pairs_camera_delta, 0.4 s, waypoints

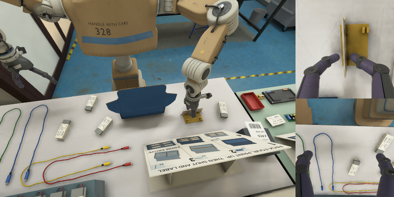R -502 -69 605, -1 55 83, 99 -13 9, 126, tips 0 -74 146, 0 74 147. L 223 67 708, 16 52 84, 17 82 -54, 20, tips 0 19 146, 0 -18 147. Base. Camera 659, 1 -55 -83

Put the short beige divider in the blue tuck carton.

R: position x=+0 y=+0 z=+0 rotation rx=+0.0 ry=-0.1 rz=+0.0 | L: position x=+0 y=+0 z=+0 grip=-14 thumb thumb_x=+0 thumb_y=-7 thumb_z=+1 index index_x=+0 index_y=+8 index_z=+0 | base forward=+0 left=+0 turn_left=+0.0
